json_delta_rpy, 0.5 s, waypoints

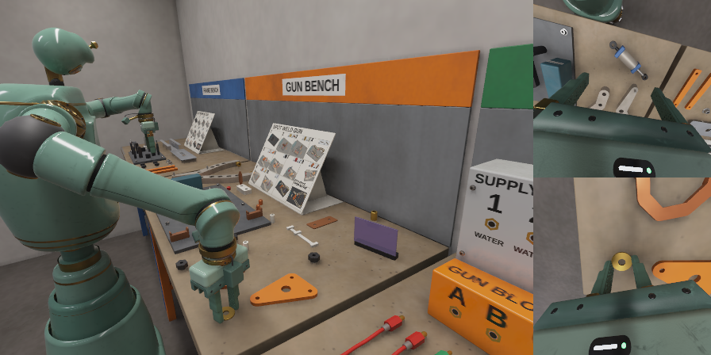R 313 -629 864, 0 -1 -100, 92 39 0, 33. L 324 298 1044, 0 0 -100, 0 100 0, 110. Base. Camera 179 -1102 1287, 44 85 -30, 88 -47 -6

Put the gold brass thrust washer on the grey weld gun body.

{"right": {"position": {"x": 8.7, "y": 15.8, "z": 43.4}, "rotation": {"roll": 0.0, "pitch": -0.1, "yaw": 2.0}, "grip": 0.21}, "left": {"position": {"x": 0.1, "y": 0.1, "z": 0.0}}, "base": {"forward": 0.0, "left": 0.1, "turn_left": 0.0}}
